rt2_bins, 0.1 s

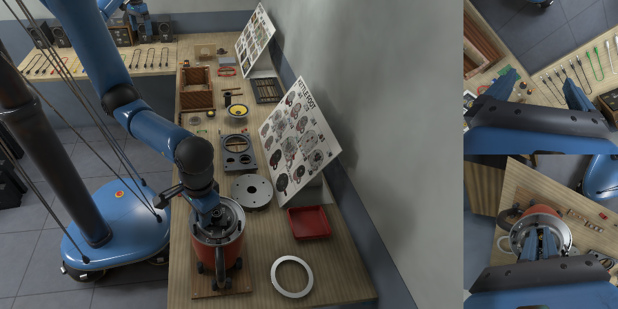R 68 -693 216, 0 0 -100, 6 100 0, 13. L 520 309 271, 0 0 -100, -16 99 0, 94. Base. Camera -157 -1033 841, 49 51 -70, 72 -69 0

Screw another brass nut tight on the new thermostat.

0 128 128 128 128 128 128 255 128 128 128 128 128 128 0 128 128 128
